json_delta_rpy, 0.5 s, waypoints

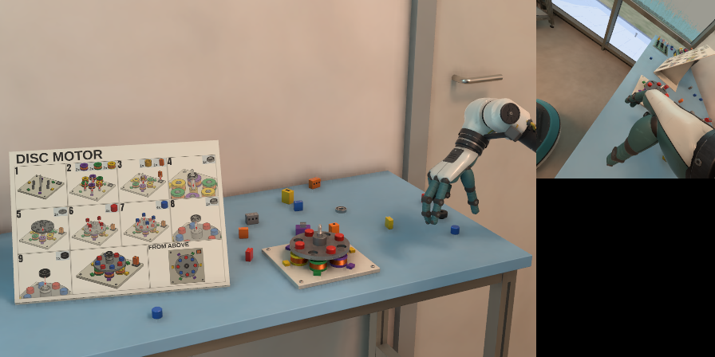R 433 -254 108, -11 12 -99, 64 77 2, 96, tips 15 -12 123, 24 106 124, 6 106 125, -10 40 66, -21 39 59. Base. Camera 207 1364 781, 35 -87 -35, -93 -37 -1

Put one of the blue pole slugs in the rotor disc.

{"arm": {"position": {"x": 2.6, "y": -44.4, "z": -8.5}, "rotation": {"roll": -2.8, "pitch": -1.0, "yaw": -17.0}, "grip": 0.76, "thumb": {"thumb_x": 0.1, "thumb_y": 15.8, "thumb_z": 2.1}, "index": {"index_x": 0.0, "index_y": -18.5, "index_z": 1.7}, "middle": {"middle_x": 0.0, "middle_y": -17.5, "middle_z": 0.0}, "ring": {"ring_x": 0.0, "ring_y": 0.0, "ring_z": 0.2}, "little": {"little_x": 0.4, "little_y": 0.1, "little_z": -0.6}}, "base": {"forward": 0.3, "left": 0.0, "turn_left": 0.0}}
